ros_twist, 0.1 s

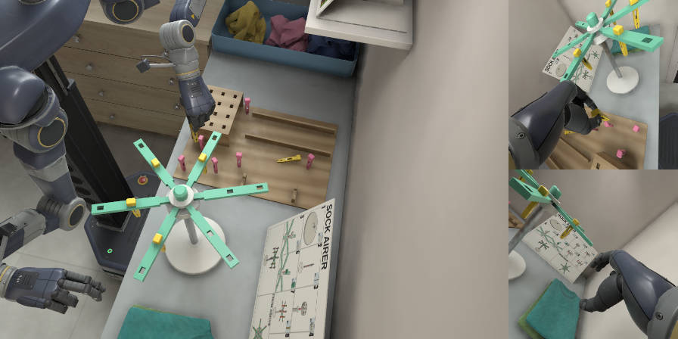R 255 -476 1051, 59 -2 -81, 79 21 57, 70, tips 15 4 125, 24 89 126, 6 89 125, -10 40 66, -21 39 60. L 326 13 1046, -5 -6 -100, -68 74 -1, 4, tips 15 -32 124, 16 -58 125, 7 -44 65, -10 -42 57, -21 -41 52. Base. Camera 623 -575 1893, -10 50 -86, 97 25 3

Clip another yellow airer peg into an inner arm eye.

right_twist: {linear: {x: 0.000, y: 0.000, z: 0.000}, angular: {x: 0.00, y: 0.00, z: 0.00}}
right_gripper: {position: 0.071}
right_thumb: {thumb_x: 0.000, thumb_y: 0.000, thumb_z: 0.000}
right_index: {index_x: 0.000, index_y: 0.000, index_z: 0.000}
right_middle: {middle_x: 0.000, middle_y: 0.000, middle_z: 0.000}
right_ring: {ring_x: 0.000, ring_y: 0.000, ring_z: 0.000}
right_little: {little_x: 0.000, little_y: 0.000, little_z: 0.000}
left_twist: {linear: {x: 0.027, y: -0.026, z: 0.221}, angular: {x: 0.01, y: -0.04, z: -0.47}}
left_gripper: {position: 0.000}
left_thumb: {thumb_x: 0.000, thumb_y: 0.000, thumb_z: 0.000}
left_index: {index_x: 0.000, index_y: 0.000, index_z: 0.000}
left_middle: {middle_x: 0.000, middle_y: 0.000, middle_z: 0.000}
left_ring: {ring_x: 0.000, ring_y: 0.000, ring_z: 0.000}
left_little: {little_x: 0.000, little_y: 0.000, little_z: 0.000}
cmd_vel: {linear: {x: 0.000, y: 0.000}, angular: {z: 0.00}}
